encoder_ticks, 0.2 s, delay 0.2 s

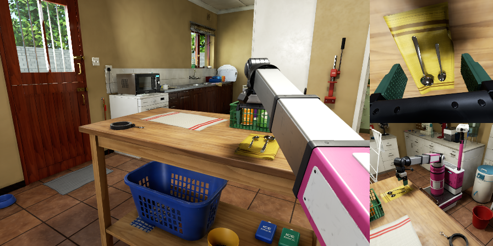R joints -30 108 156 191 0 -108 27, 674 420 1003, 0 0 -100, -5 100 0, 93. Camera -114 213 1186, 82 52 -23, 53 -85 -1
1710,3272,156,191,2048,824,2353,93

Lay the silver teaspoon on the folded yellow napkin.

1703,3292,143,178,2048,802,2360,94
